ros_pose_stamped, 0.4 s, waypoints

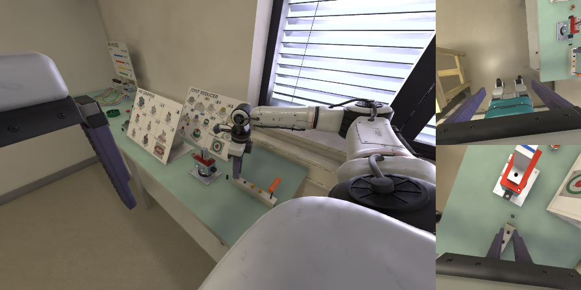R 379 -490 60, 0 0 -100, 31 -95 0, 24. L 304 -25 363, 0 0 -100, 0 -100 0, 128. Base. Head -50 35. Camera 127 -67 541, 53 -63 -57, -77 -64 0
right_pose: {position: {x: 0.3790, y: -0.4901, z: 0.0603}, orientation: {x: 0.988, y: 0.155, z: 0.000, w: 0.001}}
right_gripper: {position: 0.0245}
left_pose: {position: {x: 0.3039, y: -0.0248, z: 0.3635}, orientation: {x: 1.000, y: 0.001, z: 0.000, w: 0.001}}
left_gripper: {position: 0.1280}
base: {forward: 0.0000, left: 0.0000, turn_left: 0.000}
head: {pan: -0.872, tilt: 0.611}

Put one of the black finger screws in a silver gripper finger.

right_pose: {position: {x: 0.3779, y: -0.4908, z: 0.0426}, orientation: {x: 0.988, y: 0.155, z: 0.000, w: 0.001}}
left_pose: {position: {x: 0.3039, y: -0.0249, z: 0.3634}, orientation: {x: 1.000, y: 0.001, z: 0.000, w: 0.001}}
